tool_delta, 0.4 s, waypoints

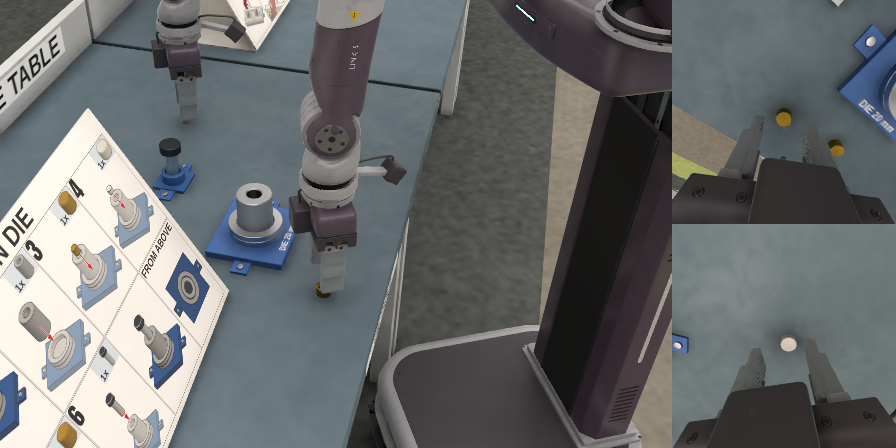R -228 743 1201, 0 100 0, -25 0 97, 46. L 7 737 799, 0 100 0, -25 0 97, 46. Base. Camera 781, 2 64 77, 100 -3 0

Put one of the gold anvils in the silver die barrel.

R500500500 L504501523500500500500 B500500500
